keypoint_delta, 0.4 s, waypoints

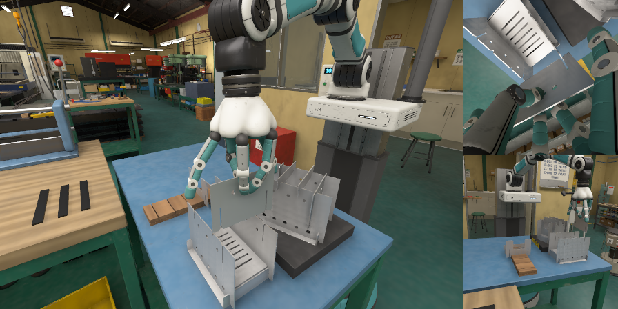R 24 190 328, 5 99 -9, 51 -11 -85, 0, tips 0 -6 146, 90 -29 145, 6 6 147, -6 6 147, -90 -29 145. Base. Camera 427, 0 38 93, 100 0 0

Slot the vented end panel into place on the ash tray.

R501513497496501503504500497t500515490i501499500m488486489r512485488l500500500 B500500500
